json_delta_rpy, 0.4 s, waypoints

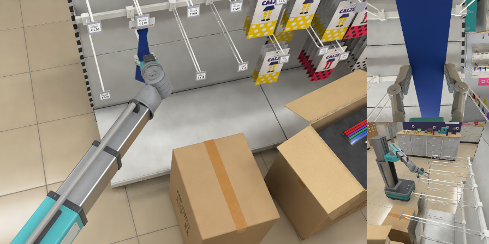R 775 -552 1046, 93 0 -37, 0 100 0, 42. Camera -122 -340 2102, 49 -21 -84, -29 -95 7

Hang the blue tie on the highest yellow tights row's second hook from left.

{"arm": {"position": {"x": 13.1, "y": 0.0, "z": 16.5}, "rotation": {"roll": -0.2, "pitch": -5.1, "yaw": 0.0}, "grip": 0.46}}
